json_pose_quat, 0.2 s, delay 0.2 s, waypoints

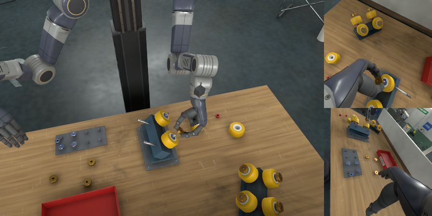R 389 -492 153, 0 1 -100, 71 70 0, 96, tips 15 -12 123, 21 106 124, 4 106 125, -13 107 122, -28 104 102. L 526 73 146, 0 -71 -70, -58 -57 58, 21, tips 15 -29 124, 23 -63 125, 6 -66 126, -10 -43 56, -22 -42 51. Base. Camera 1010 -122 870, -63 16 -76, 25 97 0
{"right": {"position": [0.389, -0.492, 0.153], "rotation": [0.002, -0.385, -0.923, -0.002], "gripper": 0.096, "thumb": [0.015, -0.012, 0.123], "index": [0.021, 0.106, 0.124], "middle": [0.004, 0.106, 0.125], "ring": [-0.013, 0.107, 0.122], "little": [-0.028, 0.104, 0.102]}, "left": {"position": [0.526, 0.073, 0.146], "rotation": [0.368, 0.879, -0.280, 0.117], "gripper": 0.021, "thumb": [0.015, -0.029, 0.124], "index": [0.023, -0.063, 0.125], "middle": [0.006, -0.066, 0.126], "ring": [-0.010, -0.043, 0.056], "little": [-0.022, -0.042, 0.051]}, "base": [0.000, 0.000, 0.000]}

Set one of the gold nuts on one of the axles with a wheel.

{"right": {"position": [0.389, -0.491, 0.153]}, "left": {"position": [0.525, 0.068, 0.142], "rotation": [0.366, 0.879, -0.282, 0.116], "gripper": 0.007, "thumb": [0.017, -0.046, 0.119], "index": [0.022, -0.056, 0.123], "middle": [0.006, -0.058, 0.122], "little": [-0.021, -0.042, 0.051]}, "base": [0.000, 0.000, 0.001]}
